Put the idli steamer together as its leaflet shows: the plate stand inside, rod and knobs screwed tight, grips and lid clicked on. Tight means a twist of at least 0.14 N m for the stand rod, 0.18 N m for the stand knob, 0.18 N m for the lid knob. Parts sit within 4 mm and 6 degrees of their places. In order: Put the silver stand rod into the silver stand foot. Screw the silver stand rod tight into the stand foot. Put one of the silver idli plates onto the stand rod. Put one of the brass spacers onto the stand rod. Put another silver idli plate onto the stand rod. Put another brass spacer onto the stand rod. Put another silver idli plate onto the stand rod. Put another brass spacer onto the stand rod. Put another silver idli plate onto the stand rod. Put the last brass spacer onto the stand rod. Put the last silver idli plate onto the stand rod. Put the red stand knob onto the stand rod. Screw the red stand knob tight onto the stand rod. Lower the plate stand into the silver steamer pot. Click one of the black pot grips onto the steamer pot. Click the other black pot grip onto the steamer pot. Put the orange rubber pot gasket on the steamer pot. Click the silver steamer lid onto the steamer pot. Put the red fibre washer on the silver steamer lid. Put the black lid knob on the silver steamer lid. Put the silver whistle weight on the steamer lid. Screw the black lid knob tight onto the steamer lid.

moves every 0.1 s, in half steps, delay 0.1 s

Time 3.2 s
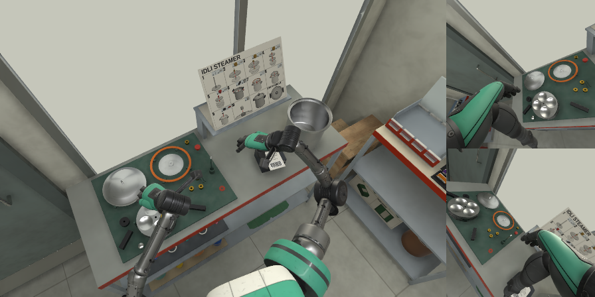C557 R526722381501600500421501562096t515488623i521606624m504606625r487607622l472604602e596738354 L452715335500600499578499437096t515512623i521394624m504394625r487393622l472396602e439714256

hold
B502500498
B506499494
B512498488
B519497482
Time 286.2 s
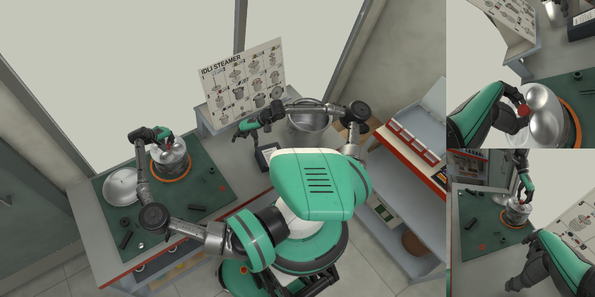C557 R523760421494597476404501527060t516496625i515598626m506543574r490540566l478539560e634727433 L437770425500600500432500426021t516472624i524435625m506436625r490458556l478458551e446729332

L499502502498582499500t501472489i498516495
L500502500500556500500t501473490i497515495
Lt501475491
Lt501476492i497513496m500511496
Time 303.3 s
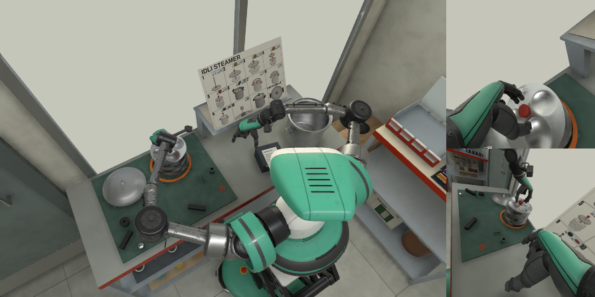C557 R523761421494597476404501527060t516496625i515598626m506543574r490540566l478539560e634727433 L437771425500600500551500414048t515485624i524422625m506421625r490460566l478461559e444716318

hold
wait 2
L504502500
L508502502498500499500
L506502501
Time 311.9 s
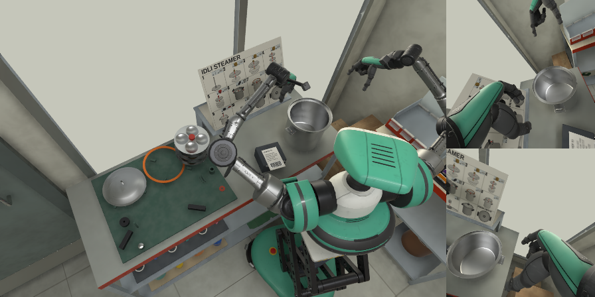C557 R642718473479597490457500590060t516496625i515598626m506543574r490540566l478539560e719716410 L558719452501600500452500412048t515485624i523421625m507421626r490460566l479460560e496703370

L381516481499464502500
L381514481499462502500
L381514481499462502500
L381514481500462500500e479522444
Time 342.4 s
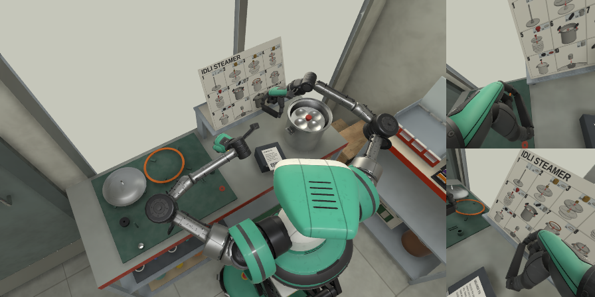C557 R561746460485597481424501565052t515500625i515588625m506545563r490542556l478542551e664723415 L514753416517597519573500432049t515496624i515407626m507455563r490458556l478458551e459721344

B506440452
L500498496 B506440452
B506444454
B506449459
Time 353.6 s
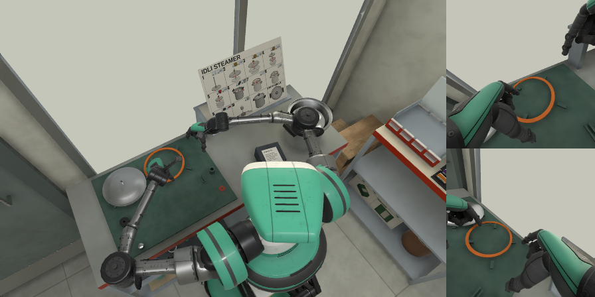C557 R466772427484597482425500566061t515495625i515598625m506543574r490540566l479539560e581726424 L434785401521597516560500420060t515504625i515399625m506457573r490459565l479461559e421735289

R410584514 L413554559i500503501m500500501r499500500l500500501
R412582515503500503500 L421550556m500500499l500499500
R416580515 L448546538r500500499
R423572515 L476538518
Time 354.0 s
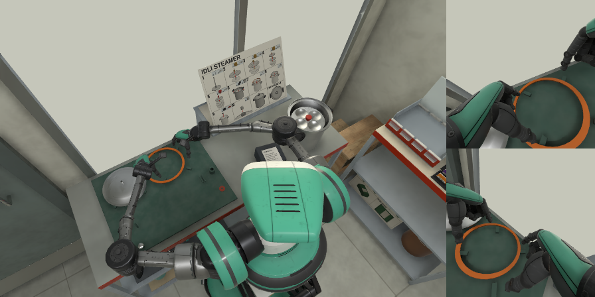C557 R447790430484597482424500565061t515495625i515599625m506543574r490540566l479539560e562735419 L417797412521597516560500420060t515505625i515402626m506457573r490460565l478461559e421739299

R440554510 L493520506501500503500r500500499e500500509
R462534507 Ll501500499
R480514504 L502496501500500500500
hold
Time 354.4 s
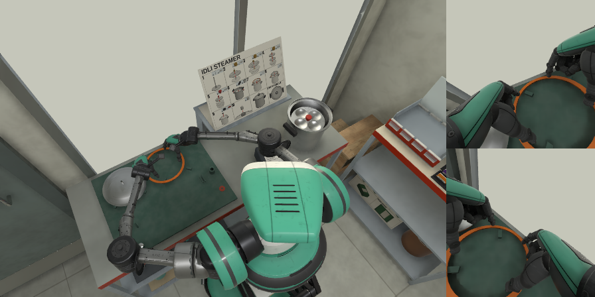C557 R436801432483597482424499565061t515495625i515599625m506543574r490540566l479539560e547742411 L415801414520597516559501420060t515505625i515402626m506457572r490460564l479460558e421740302

hold
hold
L500500500
hold
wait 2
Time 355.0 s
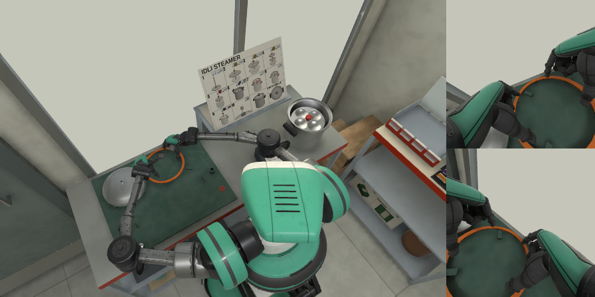C557 R435801432483597482425498566061t515495625i515599625m506543574r490540566l479539560e546743410 L415801414520597516559500420060t515505625i515402626m506457572r490460564l479460558e421740302

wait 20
R502502501 L500502500
R504512500498500495500 L503512499500500496500
R507522499496500489500 L505524498500500491500
R503524497 L504528500499500493500
R501524498 L500526500
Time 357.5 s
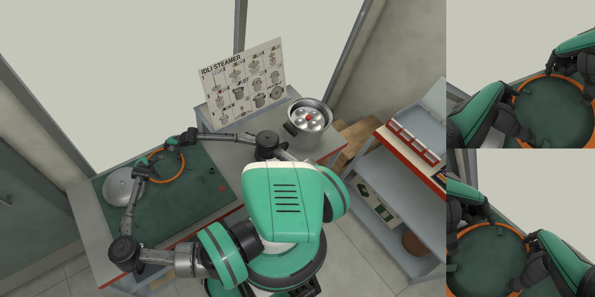C557 R436804432487597481425503566061t515495625i515599625m506543574r490540566l479539560e545743409 L416805414524596515560498420060t515505625i515402626m506457572r490460564l479460558e421741302

R502518501 L499518497
R505510504 L497510497
R509502509 L492502494
R510500511 L489500491
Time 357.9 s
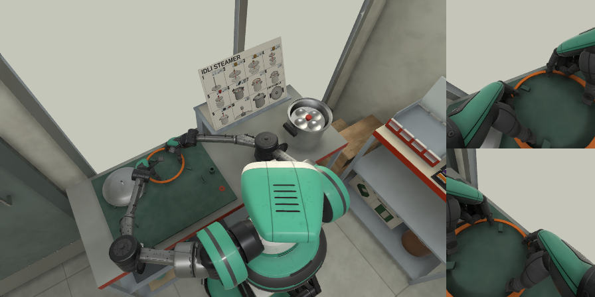C557 R437807432487597481425503566061t515495625i515599625m506543574r490540566l479539560e544745408 L415808413525596515559497420060t515505625i515402626m506457572r490460564l479460558e422743303

R509498509 L491500491
R506498507 L494500495
R504496506i499501500e501490503 L495496496
R504494506t497499500 L495494496
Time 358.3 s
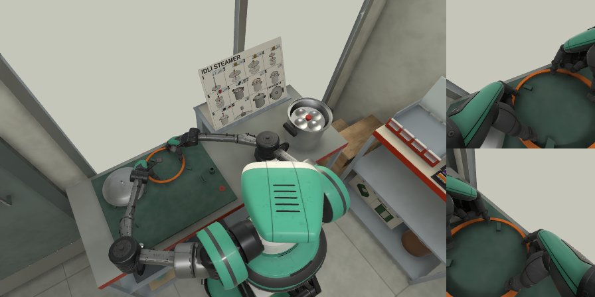C557 R438807434487597481425503566059t518496625i516597626m506543574r490540566l479539560e546745409 L414808412525596515560497420058t519503626i516402626m506457572r490460564l479460558e421743302

R505486504t496499499 L495488496
R506482505i498502499 L497482497
R506476507503500503500t495497499 L497472497502500505500
R506474505503500508500t494496499i497502499 L498466495502500510500
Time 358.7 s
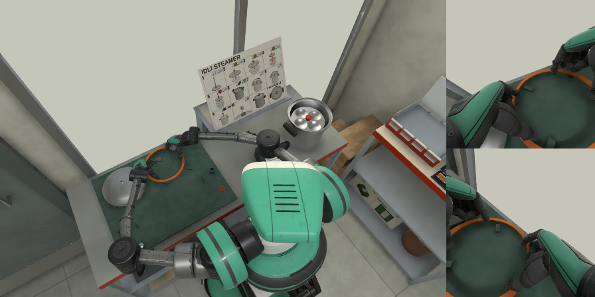C557 R438804434486597481425502566057t518497625i516597626m506543574r490540566l479539560e547743410 L414805412524596516560499420058t520503626i516403626m506457572r490460564l479460558e421742301

R505470504502500510500i498503499 L498462495501500512500
R506470505502500510500t493496499 L499464497502500510500
R505480504i498504499 L497476497
R505492504t493496498
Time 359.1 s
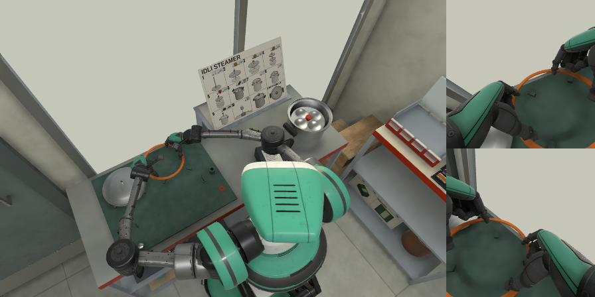C557 R438799434480596483425496566058t517497625i515596626m506543574r490540566l479539560e550742413 L414798412518597518560504420057t520503626i516403627m506457572r490460564l479460558e421740299

Rt493495498i498505499
hold
Rt493494498
Rt493494498i499506498
Rt492494498
Rt492493498
R504496506 L495496496
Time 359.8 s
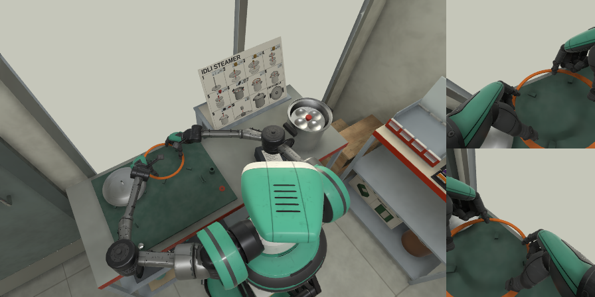C557 R438798434480596482425496566058t516497625i514597626m506543574r490540566l479539560e551741413 L414798412518597518560504420057t520503626i516403627m506457572r490460564l479460558e421740299

R505478504i500506498 L495478496
R506456505t492492497i500507498 L497456497
R514430504502502501500 L504430495499502502500
R524412500e530452520 L514412493e497470492
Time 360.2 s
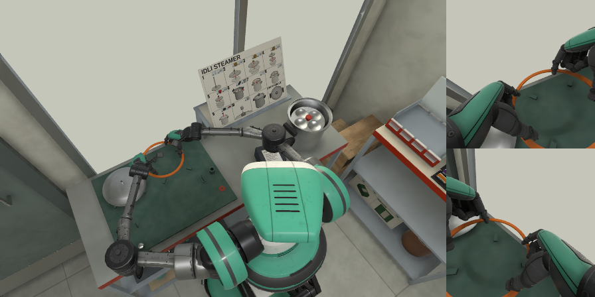C557 R439790434479596483425496566058t515497625i515597625m506543574r490540566l479539560e553738415 L415790412518597518559504420057t521502626i516404627m506457572r490460564l479460558e421738298

R545404494501502498500t493491497e548444529 L533404491499504502500e498466490
R565406488501504498500i500508498e565448532 L550406488498506499500
R584422484500508500500t493490497e582458533 L569422483498508499500
R597434480500508500500e597464529 L583434481500508500500
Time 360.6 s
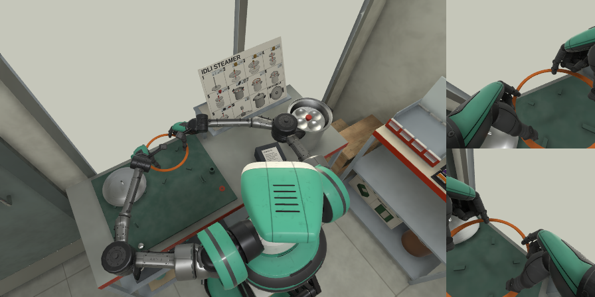C557 R448773431479596484427495569058t514498625i515597626m506543574r490540566l479539560e561729419 L423773411518597517557504418056t520502626i517405627m506457572r490460564l479460558e420733297

R607450477501508498500t494490497e604472523 L593450479500510500500
R613458475499508497500e601476515 L595458480497510501500
R614464473499510497500i499509498e604480508 L598464479497510501500
R615466474499510497500t495489497e603486501 L600464479500510500500
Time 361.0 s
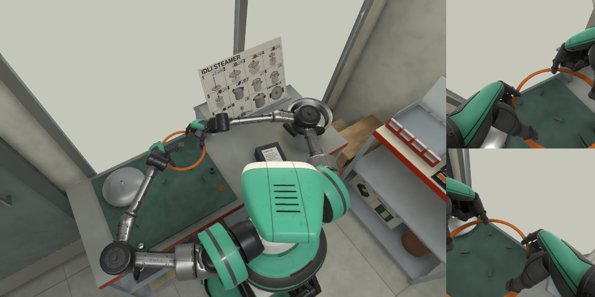C557 R470763426477596486433494574058t514497624i516597626m506543574r490540566l479539560e581723424 L443763407518597516551504414056t520502626i517405627m506457572r490460564l479460558e420730296

R615466474499508497500e604484493 L600464479500512500500
R613466475499508497500t495488497i498509497 L597464480498512499500
R603468477499508497500t497492498i499506498 L590468482498510499500
R589472479499508497500t499499499i499504499 L578474483500508500500
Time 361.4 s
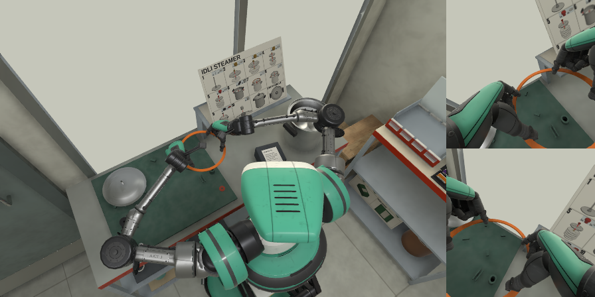C557 R495755420476596489439494579059t515496625i516597626m506543574r490540566l479539560e607720422 L466755402520597514544504410056t520502626i517405627m506457572r490460564l479460558e421726302

R567480484499506497500t499500499i499503499m500500499r500500499l500500499 L556480488500506500500
R544488489t499500500 L535486492
R523494497499502497500i499501500 L516492494
hold
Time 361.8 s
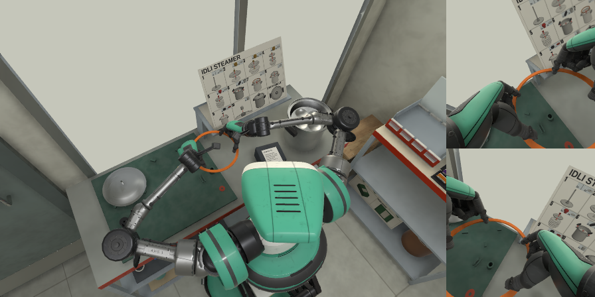C557 R505752417476596490441494580057t517498625i517598626m506543573r490540565l479539559e615720419 L475752400521597514541504409055t519502626i517405627m506457572r490460564l479460558e421725306

hold
hold
hold
B500498499
B500491494
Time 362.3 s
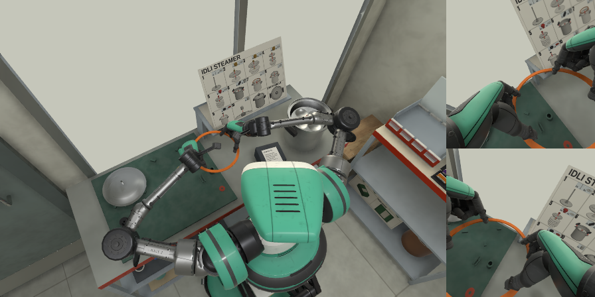C557 R505752418476597489441494580058t517498625i517597626m506543573r490540565l479539559e616720419 L476752400521597514541504409055t519501626i517405627m506457572r490460564l479460558e421724307

B500481488
B500471481
B499462475
B499454470
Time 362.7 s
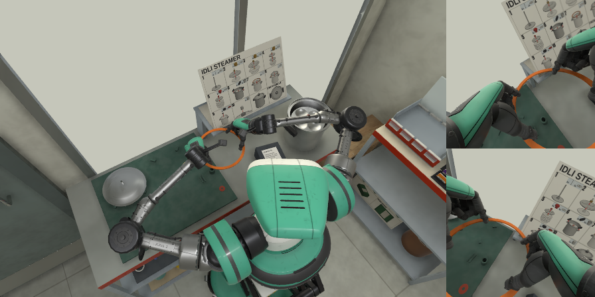C557 R514752422476597490444494582058t517498625i517597626m506543573r490540565l479539559e626720420 L484752406522597513538504408055t519501626i517405627m506457572r490460564l479460558e427725314

B499448467
B498444464
B498441461
B498440460
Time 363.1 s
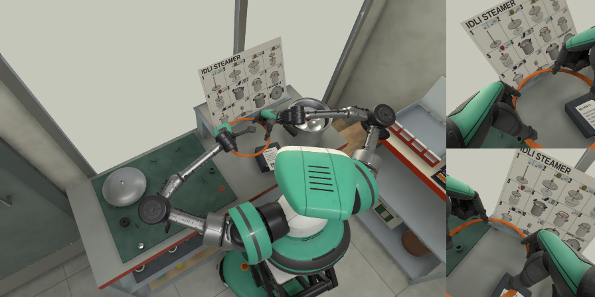C557 R549752437475597493453494588058t517498625i517597627m506543573r490540565l479539559e664720422 L517752424523597511528504404055t519501626i517405627m506457572r490460564l479460558e453725342

B498441462
B498444464
B499449467
B499456471
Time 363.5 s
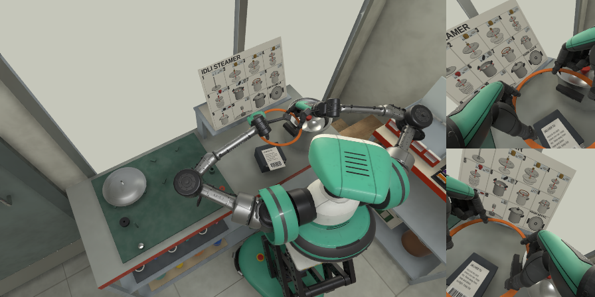C557 R586752447474596496463494593057t517498625i517597627m506543573r490540565l479539559e696720420 L552752438523597508517504401055t519501626i516405627m506457572r490460564l479460558e478724363

B499463476
B500472481
B500482488
hold
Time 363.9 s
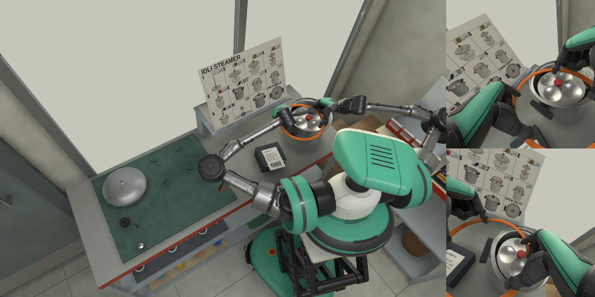C557 R607752451474596497470494595057t517498625i517597627m506543573r490540565l479539559e713720417 L573752444524597506510504401055t519501626i516405627m506457572r490460564l479460558e492724373

hold
R495498498
hold
hold
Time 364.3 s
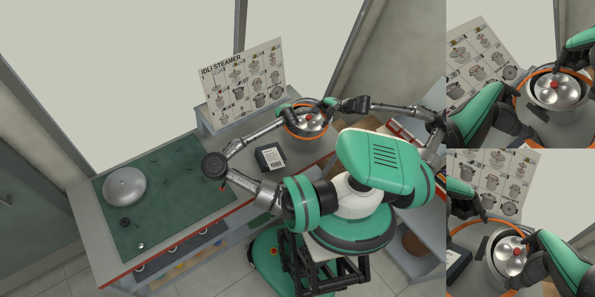C557 R607752451474597498470494595057t517498625i517597627m506543573r490540565l479539559e713720417 L573752444524597506510504401055t519501626i516405627m506457572r490460564l479460558e492724373

hold
hold
hold
R509506515498500499500 L509506515498500499500
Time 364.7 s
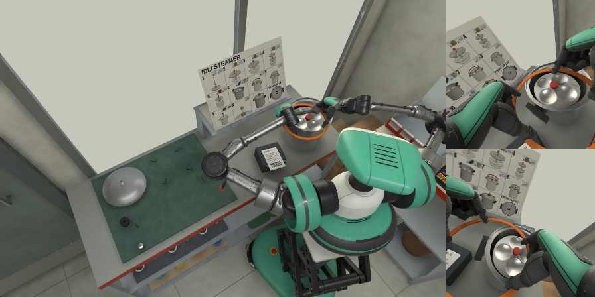C557 R608752451474597498470494595057t517498625i517597627m506543573r490540565l479539559e713720417 L574752444524597506510504401055t519501626i516405627m506457572r490460564l479460558e493724373

R522514534496500500500 L524512535496500500500
R537522554493500501500m500500499r500500499l500501499 L535520553495500502500
R545524565493500501500i499501499 L542524563493500501500
R545526565493500501500 L542524563494500499500
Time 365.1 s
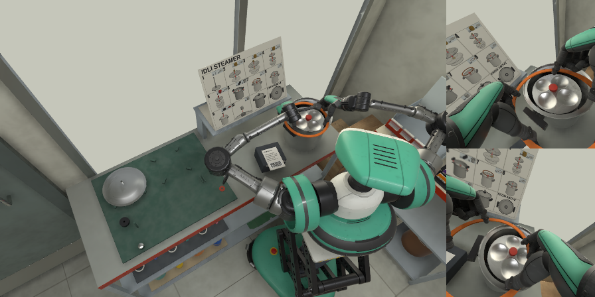C557 R611755457474596495470497595057t517498625i516597627m506543573r490540565l479539558e715722416 L578755451524597504510501400056t518502626i516404627m506457572r490460564l479460558e497725380

R539522559496500500500 L538520557496500500500
R530516545496500500500 L528516544497500501500
R522510530 L518510528
R511506514 L509504515500500500500
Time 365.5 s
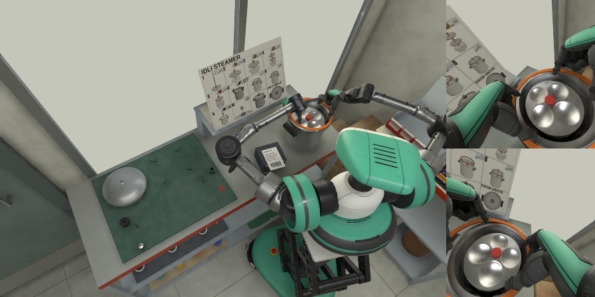C557 R619760469474596490469501595055t517498625i515593627m506543572r490540564l479540558e717725414 L586759462524597499510497401057t518503626i515404627m506457572r490460564l479460558e506726391

R505502504
hold
hold
hold
R502506501498500499500 L497506501497500501500
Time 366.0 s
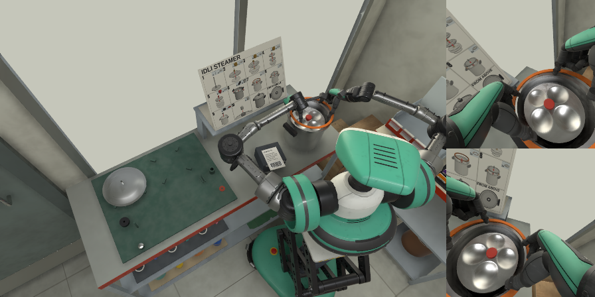C557 R620761471474596490470502595055t517498625i516593627m506543572r490540564l479540558e717726414 L587760464524597499510497401057t518503626i515404627m506457572r490460564l479460558e507726393

R499514502496500500500 L497512501496500500500
R499518502496500500500 L497518501e500500500
R501518503 L497518501
R499512506 L498510505
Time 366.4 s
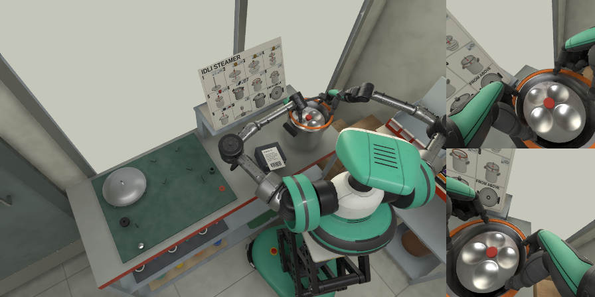C557 R620763471474596488470504595055t517498625i516593627m506543572r490540564l479540558e717727414 L587763464524597497510494401058t518503626i515403627m506457572r490460564l479460558e507727393

R500504509 L496504509
R499504506504500500500 L498504505504500502500
R500506500508500502500e508496493 L498508499508500502500
R501510498510500502500 L499510497512500503500
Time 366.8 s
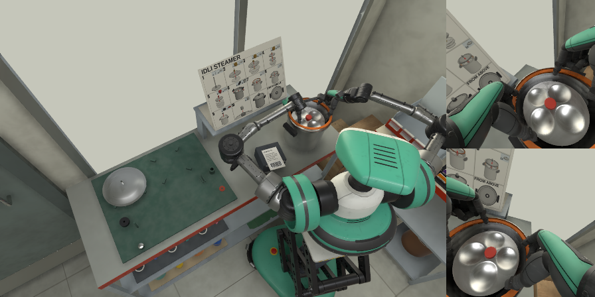C557 R620765472474596490470502595055t517497625i516592627m506543572r490540564l479540558e717727414 L587764466523597499510496401058t517503625i516404627m506457572r490460564l479460558e507728393

R502510496510500502500 L500510496510500502500
R502508496 L500506496506500501500
R501504498504500502500 L501506498504500502500
R495502498 L507504499
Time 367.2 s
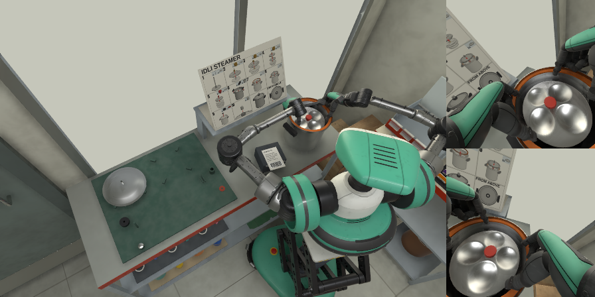C557 R620767472472596495470496595055t517498625i516593627m506543572r490540564l479540558e719727413 L587766465522597504510502401057t517503626i516404627m506457572r490460564l479460558e506729392

R489500495 L513502500
R484498493 L517500501
R481496494 L517496501
R486486496 L513486501
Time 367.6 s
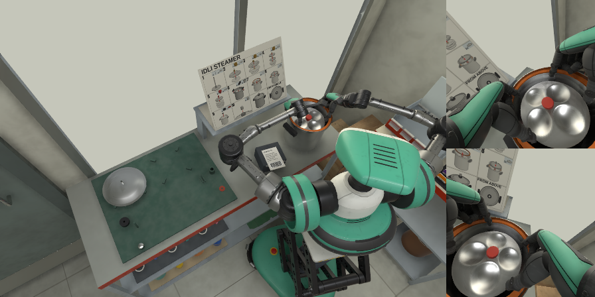C557 R618767471472596496470495595056t515497625i515593627m506543572r490540564l479540558e718727414 L589767465522598505510503401060t515505625i515402626m506457572r490460564l479460558e508729394

R493478497 L509478500
R497484497 L504484500
R499494497
hold
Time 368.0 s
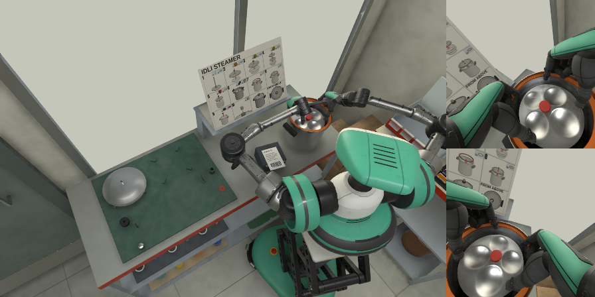C557 R616764471472596496470495595056t515497625i515593627m506543572r490540564l479540558e717726415 L591764465522598505510503401060t515505625i515402626m506457572r490460564l479460558e509728395

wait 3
L501498498
L503498499
hold
hold
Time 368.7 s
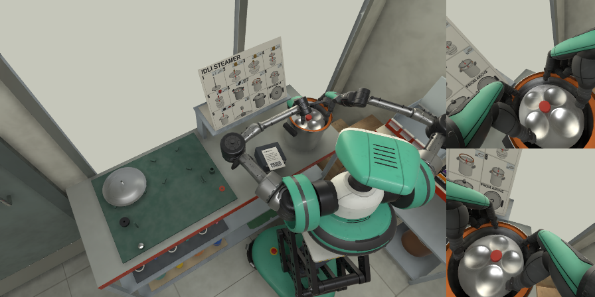C557 R616764471472596496470495595056t515497625i515593627m506543572r490540564l479540558e717726415 L591764465522598505510503401060t515505625i515402626m506457572r490460564l479460558e509727395

hold
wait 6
Rt500501500 L500468500
R496496498t500502499i500504498m500500502r500500502l500499502 L500434500t500498499i500500499m500500502r500500502l500501502e503468499
R488476492501498498500t500506499i500498498 L500404500t500492499i500506499e510456502
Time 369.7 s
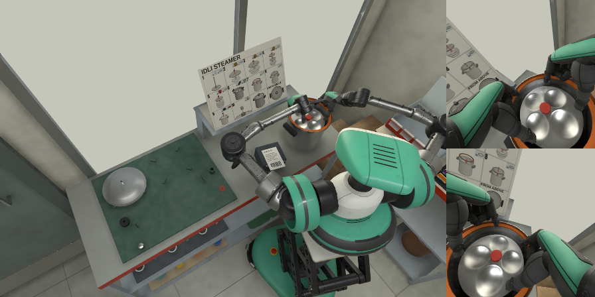C557 R616764471472596496470495595055t515498625i515593627m506543572r490540565l479539558e716726415 L591757466522597505510503401059t515504625i515403626m506457573r490460565l479461558e510724395

R475460482501496498500t500509494i500497498 L496388498t500491497i500507499e511450501
R446474460502492496500t500512487 L481388489500496500500t500490493i500505498e503452493
R415498441501486494500t501512484i500494490 L459398479500492500500t500489486i500507490e489458480
R399512432502482492500t501509487i500489482 L428430465498486499500t501490485i501511482e465476460
